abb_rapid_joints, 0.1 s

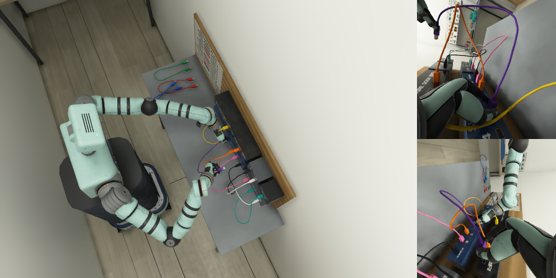R joints 35 56 0 114 98 -90 -30, 523 -286 1109, 67 -15 -73, 20 98 -1, 3, tips 12 29 104, 13 51 105, 5 38 53. L joints 82 3 -45 30 94 -55 -61, 653 -112 971, 49 -6 -87, 6 100 -3, 5, tips 16 -27 104, 13 -53 105, 5 -36 58. Torso joints 283. Base. Camera 287 -608 2576, 16 31 -94, 91 -42 2
T_ROB_R: MoveAbsJ [34.8,55.5,0.4,114.4,97.6,-89.6,-30.2], vmax, fine, tool0;
T_ROB_R: g_MoveTo 3.3;
T_ROB_R: Set_thumb [12.5,28.7,104.5];
T_ROB_R: Set_index [13.0,51.1,105.3];
T_ROB_R: Set_middle [5.5,38.1,52.7];
T_ROB_L: MoveAbsJ [82.1,2.6,-44.7,29.7,93.5,-55.4,-60.6], vmax, fine, tool0;
T_ROB_L: g_MoveTo 4.6;
T_ROB_L: Set_thumb [15.6,-27.2,103.8];
T_ROB_L: Set_index [12.9,-52.9,105.1];
T_ROB_L: Set_middle [5.4,-36.0,57.9];
Set_torso [283.0];
Set_base [0.0,0.0,0.0];

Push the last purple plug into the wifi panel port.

T_ROB_R: MoveAbsJ [40.0,53.4,-2.4,105.5,104.5,-90.8,-40.7], vmax, fine, tool0;
T_ROB_R: g_MoveTo 0.0;
T_ROB_R: Set_thumb [14.4,45.7,97.5];
T_ROB_R: Set_index [16.0,34.1,98.3];
T_ROB_R: Set_middle [5.5,38.2,52.7];
T_ROB_L: MoveAbsJ [80.4,6.7,-46.9,40.4,90.9,-57.4,-51.4], vmax, fine, tool0;
T_ROB_L: g_MoveTo 5.8;
T_ROB_L: Set_thumb [12.6,-31.2,102.8];
T_ROB_L: Set_index [13.9,-48.9,104.1];
T_ROB_L: Set_middle [5.4,-36.3,61.5];
Set_base [0.1,0.0,0.0];
